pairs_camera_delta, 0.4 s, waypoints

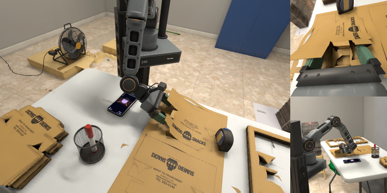R 89 59 649, 80 58 16, -32 63 -71, 94. Camera 514, 7 -75 -66

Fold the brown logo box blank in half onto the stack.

position x=+15 y=-7 z=-11 rotation rx=+1.5 ry=+0.5 rz=+6.2
